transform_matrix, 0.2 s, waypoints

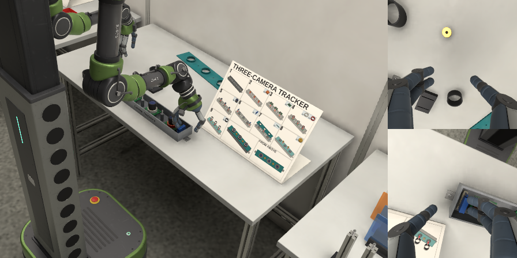R 364 -247 63, -1 2 -100, -43 90 3, 56, tips 0 -37 145, 12 36 146, -12 36 146. L 512 309 102, 0 -1 -100, 93 37 0, 68, tips 0 43 146, 12 -42 147, -12 -42 147. Base. Camera -598 -1138 1123, 58 51 -63, 71 -70 8
right matrix: -0.903 -0.429 -0.013 0.364 -0.429 0.903 0.023 -0.247 0.002 0.026 -1.000 0.063; gripper: 0.056; thumb: 0.000 -0.037 0.145; index: 0.012 0.036 0.146; middle: -0.012 0.036 0.146
left matrix: -0.367 0.930 -0.002 0.512 0.930 0.367 -0.006 0.309 -0.004 -0.004 -1.000 0.102; gripper: 0.068; thumb: 0.000 0.043 0.146; index: 0.012 -0.042 0.147; middle: -0.012 -0.042 0.147
base: 0.000 0.000 0.000

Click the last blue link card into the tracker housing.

right matrix: -1.000 -0.003 -0.001 0.361 -0.003 1.000 0.002 -0.256 0.001 0.002 -1.000 0.064; gripper: 0.057
left matrix: -0.380 0.925 -0.002 0.512 0.925 0.380 -0.003 0.309 -0.002 -0.003 -1.000 0.102
